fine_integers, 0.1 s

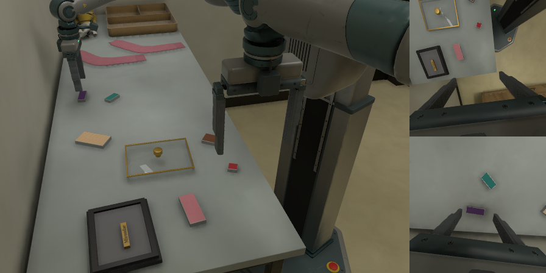R 454 -664 873, 0 1 -100, 47 88 0, 94. L 405 174 1062, 0 0 -100, -91 41 0, 128. Base. Camera 820 553 1465, -50 -64 -58, -79 61 0
45439,-66397,87254,-7562,-30429,-73,9365,40472,17392,106203,-17056,26326,34,12800,0,0,0

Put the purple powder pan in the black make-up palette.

45528,-67487,85796,-7739,-30370,20,9365,38914,18212,106044,-17901,25863,15,12800,6,-5,-2
